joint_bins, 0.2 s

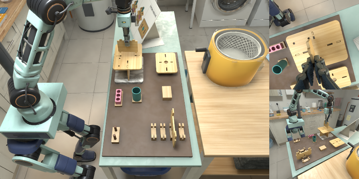R joints -28 31 24 82 -13 71 56, 418 378 249, 0 -1 -100, 5 100 -1, 5. Torso joints 329. Base. Camera 515 -478 953, -6 61 -79, 100 3 -5

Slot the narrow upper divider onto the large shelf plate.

124 134 129 130 125 121 126 0 128 128 128 128
